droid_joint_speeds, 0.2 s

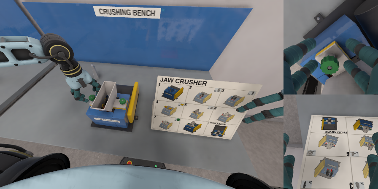R joints 90 99 -56 131 113 -115 -53, 284 -368 271, 0 0 -100, 0 100 0, 112, tips 19 -66 131, 19 66 131, -19 66 131, -19 -66 131. L joints -20 120 25 125 -66 75 3, 379 277 183, 0 0 -100, 75 -66 0, 40, tips 19 28 131, 19 -28 131, -19 -28 131, -19 28 131. Torso joints 631. Camera 126 6 543, 60 5 -79, 9 -100 0

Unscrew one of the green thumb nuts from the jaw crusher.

[0.00, 0.00, 0.00, 0.00, 0.00, 0.00, 0.00, 0.00, 0.000, 0.000, 0.000, 0.000, 0.000, 0.000, 0.000, 0.000, 0.000, 0.000, 0.000, 0.000, 0.00, 0.00, -0.01, 0.01, -0.01, -0.01, 0.00, 0.64, 0.000, 0.000, 0.000, 0.000, 0.000, 0.000, 0.000, 0.000, 0.000, 0.000, 0.000, 0.000, 0.000]
